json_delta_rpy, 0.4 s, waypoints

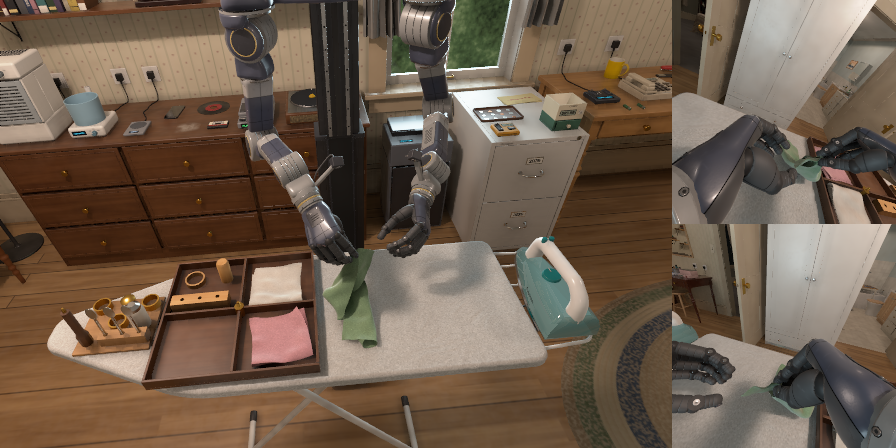R 475 -20 1020, 15 53 -84, 99 0 17, 0, tips 15 35 125, 21 48 125, 3 49 127, -13 47 121, -28 49 109. L 440 68 1020, 31 -85 -43, -94 -34 -1, 30, tips 14 -25 124, 21 -69 126, 4 -69 125, -13 -69 122, -27 -72 109. Base. Camera 1123 -77 1649, -77 3 -64, 8 100 -5

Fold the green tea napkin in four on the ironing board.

{"right": {"position": {"x": 0.0, "y": -0.1, "z": 0.0}, "thumb": {"thumb_x": 1.7, "thumb_y": 14.1, "thumb_z": -4.1}, "index": {"index_x": -0.6, "index_y": -4.3, "index_z": -1.6}, "middle": {"middle_x": 0.8, "middle_y": -5.0, "middle_z": -2.6}, "ring": {"ring_x": 0.0, "ring_y": 0.3, "ring_z": 0.2}, "little": {"little_x": 0.2, "little_y": 0.7, "little_z": 0.0}}, "left": {"position": {"x": 13.1, "y": -33.4, "z": -16.0}, "rotation": {"roll": -0.5, "pitch": 0.1, "yaw": 0.0}, "thumb": {"thumb_x": 0.2, "thumb_y": -0.5, "thumb_z": 0.1}, "index": {"index_x": 0.0, "index_y": -0.1, "index_z": 0.0}, "middle": {"middle_x": 0.0, "middle_y": -0.1, "middle_z": 0.0}, "ring": {"ring_x": 0.0, "ring_y": -0.1, "ring_z": 0.0}, "little": {"little_x": 0.0, "little_y": 0.7, "little_z": 0.0}}}
